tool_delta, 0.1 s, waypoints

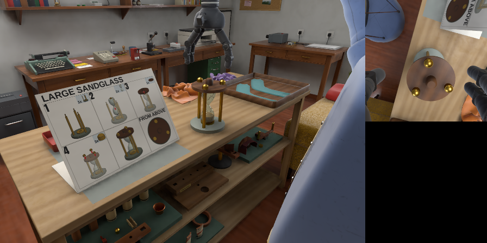R 92 191 905, 0 100 0, -84 0 54, 136, tips 0 -80 177, 15 78 179, -15 78 179. Base. Camera 493, 0 44 90, 100 1 0

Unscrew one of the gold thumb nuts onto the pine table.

R500500517500500498479t500509500i500485500m500485500 B500500500
